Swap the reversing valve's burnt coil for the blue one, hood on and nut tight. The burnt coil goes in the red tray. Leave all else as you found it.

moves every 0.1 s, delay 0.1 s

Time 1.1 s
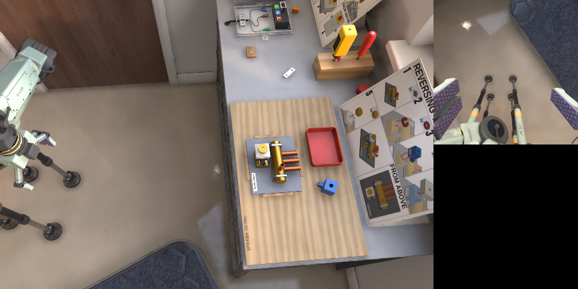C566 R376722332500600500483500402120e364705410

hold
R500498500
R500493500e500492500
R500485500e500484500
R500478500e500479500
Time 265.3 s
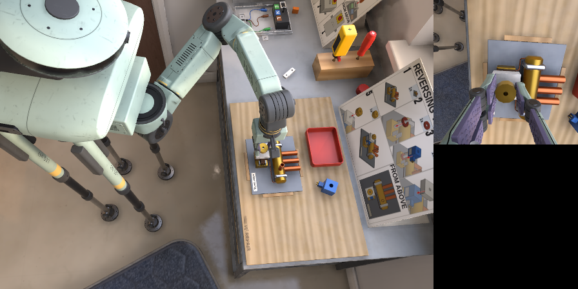C566 R534736353500600501599500516028e503695434

R500499501499486500500
R500499501500486500500
R500499500500487499500
R500499500500488499500
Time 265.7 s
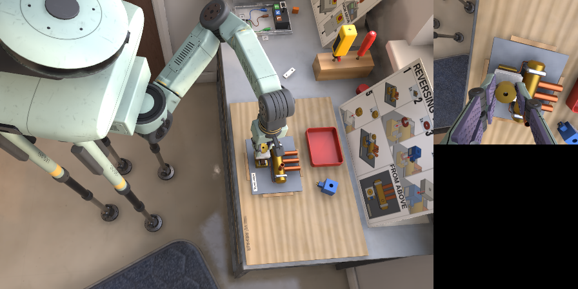C566 R534736353500600500595500532029e501693435

R500499500500488500500
R500499500500488500500
R499499501500488500500
R499499501500491500500
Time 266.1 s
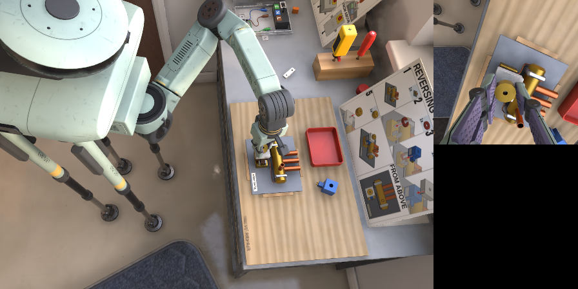C566 R534736353501600500588499548027e499690435

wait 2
R500500500500500500500
hold
R500499500
hold
R500498501
R500500500
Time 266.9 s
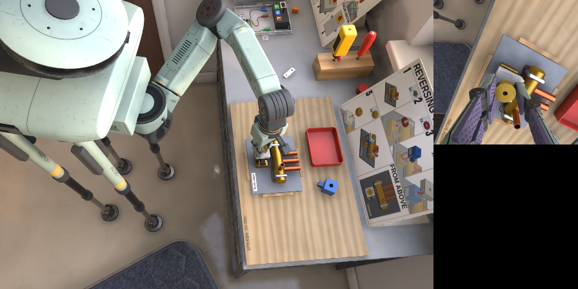C566 R534736353501600500585500553027e498689435

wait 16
R500500500500500500515
hold
hold
hold
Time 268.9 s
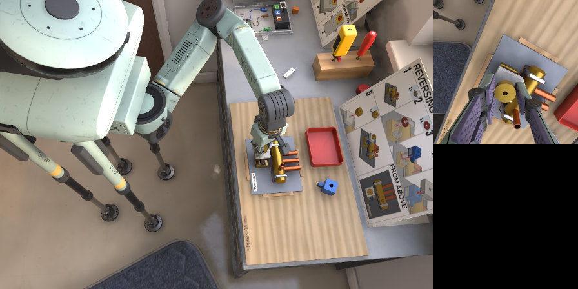C566 R534736353501600500585499553032e498689435

hold
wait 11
R500499500
hold
hold
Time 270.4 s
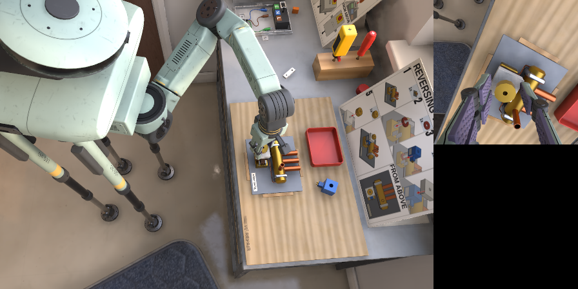C566 R534736353501600500585499553042e498689435

hold
hold
R500500500500507500500
R500500500500519500500
R499500499501529500500
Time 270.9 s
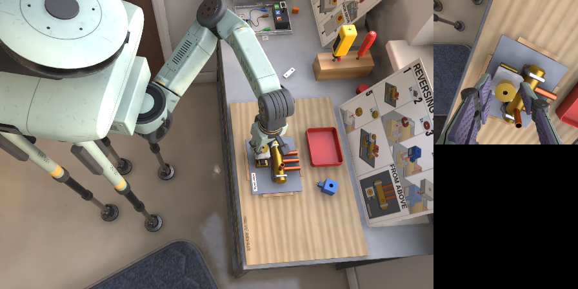C566 R534735353501600500589499546042e499690435

R499500499501532500500
R499500500501532500500
R500500501500532500500
R500500500500532500500
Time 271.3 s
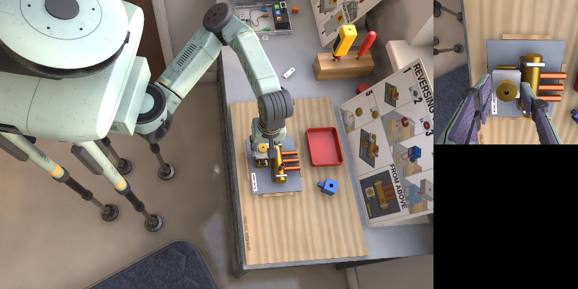C566 R533735353501600501600499503042e503696435

R500500499501532500500
R499500499501532500500
R500500500501532500500
R500500500501532500500
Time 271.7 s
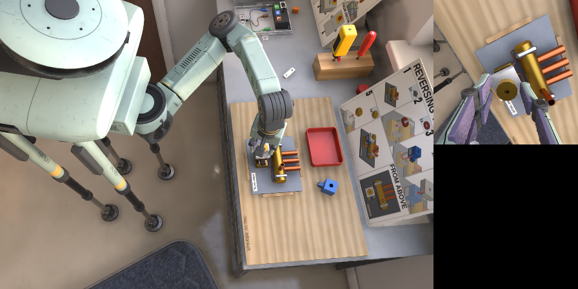C566 R533735352501600501590499457042e507703434

R500501500501532501500
R500501499501532501500
R500500500501532500500
R500500500501532500500
